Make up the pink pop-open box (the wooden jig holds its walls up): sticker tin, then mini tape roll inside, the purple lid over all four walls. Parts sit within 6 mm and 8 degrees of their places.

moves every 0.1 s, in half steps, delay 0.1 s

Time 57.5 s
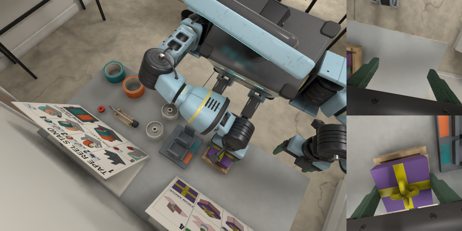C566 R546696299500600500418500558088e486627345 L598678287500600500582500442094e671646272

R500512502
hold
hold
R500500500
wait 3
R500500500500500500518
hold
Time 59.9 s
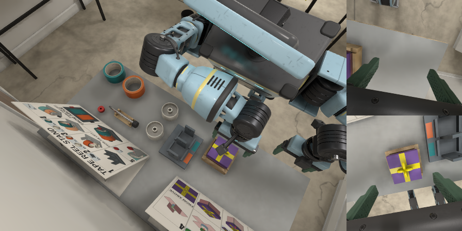C566 R547670299500600500418500558106e488616349 L598678287500600500582500442094e671646272

hold
hold
hold
hold
hold
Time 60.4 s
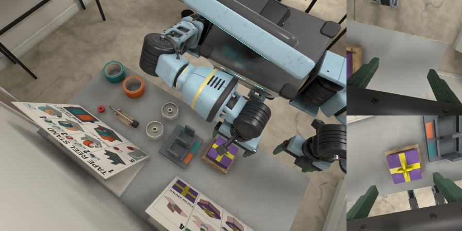C566 R547670299500600500418500558106e488616349 L598678287500600500582500442094e671646272

hold
hold
hold
hold
hold
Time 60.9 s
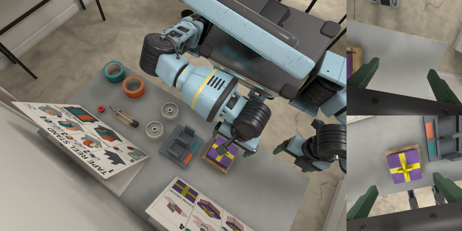C566 R547670299500600500418500558106e488616349 L598678287500600500582500442094e671646272

done
